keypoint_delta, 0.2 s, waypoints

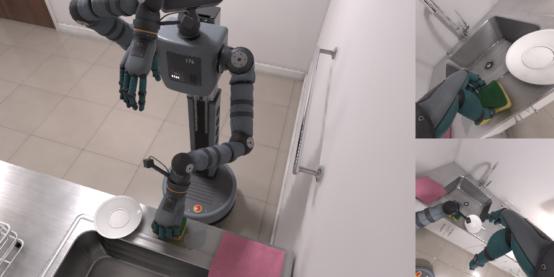R -154 573 629, 0 100 0, -31 0 -95, 96, tips 15 -12 123, 21 106 124, 4 106 125, -13 107 122, -28 104 102. L -120 914 407, 0 100 0, 38 0 92, 43, tips 16 -14 125, 21 -73 125, 4 -72 125, -13 -69 122, -28 -68 110. Camera 1856, 0 77 63, 100 0 0

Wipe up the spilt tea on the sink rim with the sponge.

R501500500500500500500500500 L527508494496499485505499514t499492499i500503500m500501500r500503499l500500500
